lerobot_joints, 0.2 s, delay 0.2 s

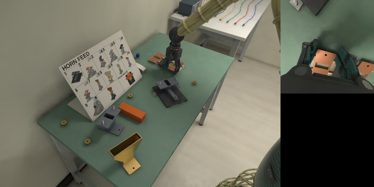R joints 161 40 -25 108 -38 -42 -72, 559 -649 28, 0 1 -100, 88 -47 0, 63. Torso joints 455. Base. Camera 597 354 781, 11 -70 -70, -99 -17 1
{"j1.pos": 161.2, "j2.pos": 40.3, "j3.pos": -25.2, "j4.pos": 107.7, "j5.pos": -38.3, "j6.pos": -41.7, "j7.pos": -72.1, "grip.pos": 56, "t1.pos": 455.2, "forward.pos": 0.0, "left.pos": 0.0, "turn_left.pos": 0.0}

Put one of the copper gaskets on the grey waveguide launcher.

{"j1.pos": 161.3, "j2.pos": 40.3, "j3.pos": -25.2, "j4.pos": 107.7, "j5.pos": -38.2, "j6.pos": -41.8, "j7.pos": -72.2, "grip.pos": 42, "t1.pos": 455.2, "forward.pos": -0.1, "left.pos": 0.0, "turn_left.pos": 0.0}
